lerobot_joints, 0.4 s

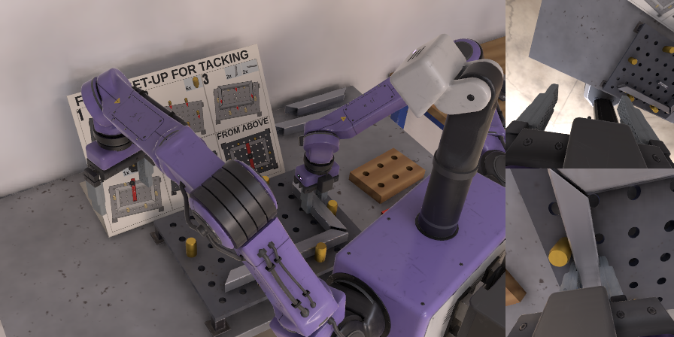R joints 117 47 45 117 77 71 57, 440 -203 72, 0 0 -100, 28 96 0, 30. L joints 161 18 13 85 8 -95 40, 519 275 376, 0 0 -100, 0 -100 0, 94. Torso joints 748. Base. Camera -244 767 1226, 50 -55 -66, -72 -69 3
{"right_j1.pos": 117.1, "right_j2.pos": 47.1, "right_j3.pos": 45.1, "right_j4.pos": 116.7, "right_j5.pos": 76.7, "right_j6.pos": 71.4, "right_j7.pos": 57.2, "right_grip.pos": 32, "left_j1.pos": 161.0, "left_j2.pos": 17.7, "left_j3.pos": 12.9, "left_j4.pos": 85.2, "left_j5.pos": 7.8, "left_j6.pos": -95.5, "left_j7.pos": 39.7, "left_grip.pos": 100, "t1.pos": 747.7, "forward.pos": 0.0, "left.pos": 0.0, "turn_left.pos": 0.0}

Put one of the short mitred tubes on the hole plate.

{"right_j1.pos": 116.9, "right_j2.pos": 47.2, "right_j3.pos": 44.9, "right_j4.pos": 117.0, "right_j5.pos": 76.2, "right_j6.pos": 71.1, "right_j7.pos": 57.7, "right_grip.pos": 0, "left_j1.pos": 161.0, "left_j2.pos": 17.7, "left_j3.pos": 12.9, "left_j4.pos": 85.3, "left_j5.pos": 7.8, "left_j6.pos": -95.4, "left_j7.pos": 39.7, "left_grip.pos": 100, "t1.pos": 747.8, "forward.pos": 0.0, "left.pos": 0.0, "turn_left.pos": 0.0}
